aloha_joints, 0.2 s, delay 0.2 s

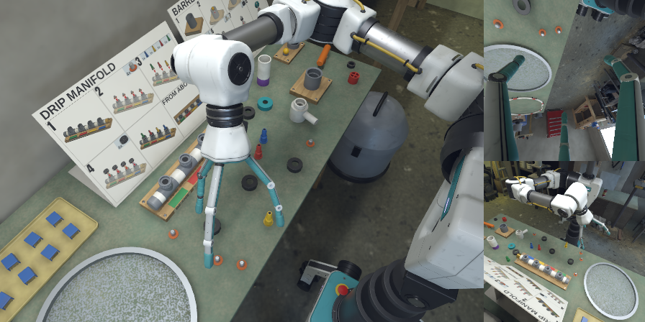R joints 98 17 -81 96 -64 77 95, 378 185 226, -30 44 -85, -89 19 41, 175, tips 0 -96 200, 83 48 200, -83 48 200. Torso joints 281. Base. Camera 223 403 827, 29 -49 -82, -85 -52 1
[1.706, 0.302, -1.412, 1.678, -1.121, 1.337, 1.660, 1.00, 0.000, -0.096, 0.200, 0.083, 0.048, 0.200, -0.083, 0.048, 0.200, 0.281, 0.000, 0.000, 0.000]

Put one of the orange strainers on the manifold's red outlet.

[1.876, 0.248, -1.493, 1.661, -1.206, 1.518, 1.990, 1.00, 0.000, -0.096, 0.200, 0.083, 0.048, 0.200, -0.083, 0.048, 0.200, 0.279, 0.000, 0.000, 0.000]
